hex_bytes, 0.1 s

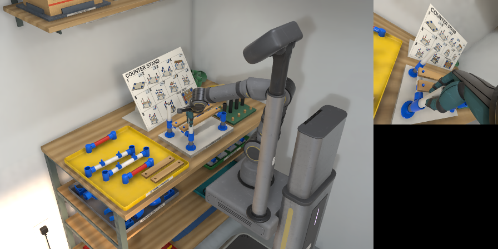R 14 940 1384, -4 100 0, -16 0 99, 12, tips 12 25 105, 18 49 106, 4 51 105. Base. Camera 1097, 0 57 82, 100 0 0

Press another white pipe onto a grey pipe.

80180281E800800800FFF800800800800800800800800800800800800
